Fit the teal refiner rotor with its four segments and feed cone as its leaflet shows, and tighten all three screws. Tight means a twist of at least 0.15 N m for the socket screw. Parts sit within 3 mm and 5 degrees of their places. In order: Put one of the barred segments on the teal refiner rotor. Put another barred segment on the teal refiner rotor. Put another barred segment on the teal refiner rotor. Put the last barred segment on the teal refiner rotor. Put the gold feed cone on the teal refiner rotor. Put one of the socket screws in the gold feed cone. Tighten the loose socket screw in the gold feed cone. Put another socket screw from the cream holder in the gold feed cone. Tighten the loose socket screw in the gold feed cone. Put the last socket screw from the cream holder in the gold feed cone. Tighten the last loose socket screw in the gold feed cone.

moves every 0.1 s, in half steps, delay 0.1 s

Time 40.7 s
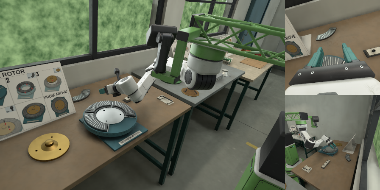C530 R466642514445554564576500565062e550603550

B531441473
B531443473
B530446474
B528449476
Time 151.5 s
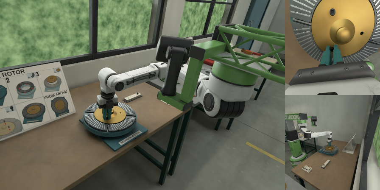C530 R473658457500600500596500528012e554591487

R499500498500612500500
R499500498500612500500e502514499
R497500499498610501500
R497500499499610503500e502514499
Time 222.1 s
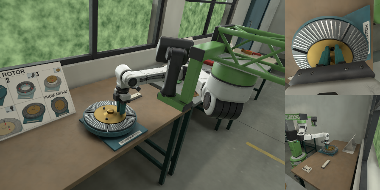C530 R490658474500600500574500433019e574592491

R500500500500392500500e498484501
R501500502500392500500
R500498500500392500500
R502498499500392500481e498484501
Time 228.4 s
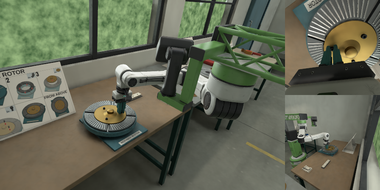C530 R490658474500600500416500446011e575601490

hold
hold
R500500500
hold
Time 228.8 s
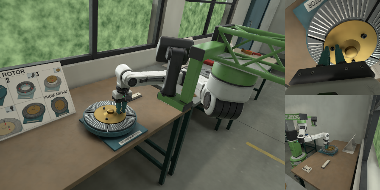C530 R490658475500600501416500446019e575601490

hold
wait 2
R500494500
R500484500
R502468499
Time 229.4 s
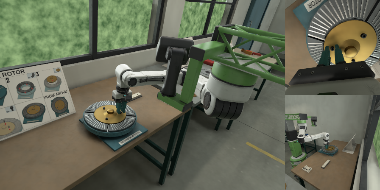C530 R490657475500600501416500446019e575601490

R503452498501500502540e502466506
R507438496503500505540
R507432493507500507540
R511438491509500511540
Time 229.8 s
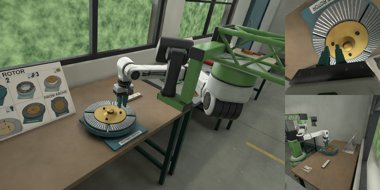C530 R491644474496600504416499446030e577594491

R514450488511500512540
R516460487512500514540
R514466488513500516540
R514470488513500516537
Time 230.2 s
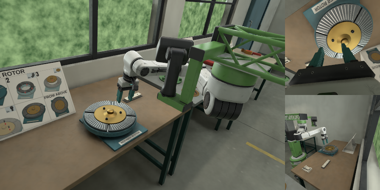C530 R494635471485598512416494446066e583591491

R516472487512500514500
R514474488509500513500
R513476491508500512500
R507482493508498509500e517490501
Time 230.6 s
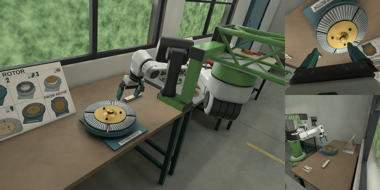C530 R497629469476595520417490445094e589590491

R504488495
R503494498501500502500
hold
hold
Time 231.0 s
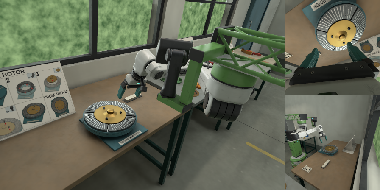C530 R498628468473594522417489445094e590589491

hold
hold
hold
hold
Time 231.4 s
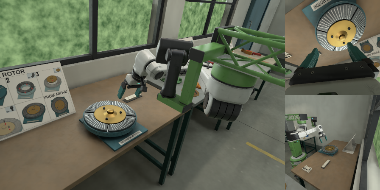C530 R498628468473594522417489445094e590589491

hold
hold
hold
hold
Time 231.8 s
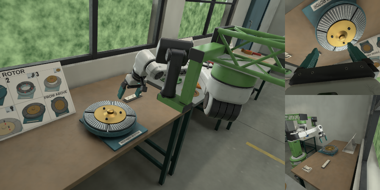C530 R498628468473594522417489445094e590589491

done
